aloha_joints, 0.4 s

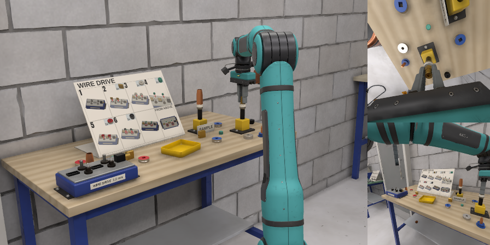R joints 24 12 86 0 82 57, 715 -297 139, 0 0 -100, 99 15 0, 16. Camera -772 704 517, 87 -42 -26, -44 -90 -3
[0.427, 0.204, 1.498, 0.000, 1.433, 0.997, 0.15]

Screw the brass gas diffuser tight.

[0.426, 0.206, 1.497, -0.001, 1.435, 1.466, 0.00]
